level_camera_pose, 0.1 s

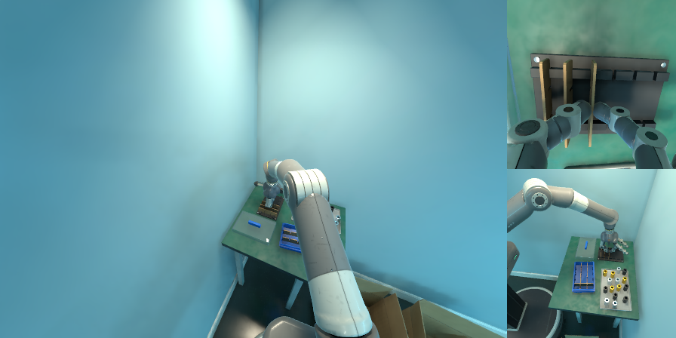R 105 790 680, 3 100 7, 39 -8 92, 0, tips 0 -12 176, 30 125 157, 0 11 179, -30 121 160. Base. Camera 1637, 0 62 79, 100 0 0
R526698420503600507539492592000t500500500i500500500m500500500r500500500 B500500500

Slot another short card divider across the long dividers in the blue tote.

R526696420503600507539492592000t500508496i500493506m500487493r500498502
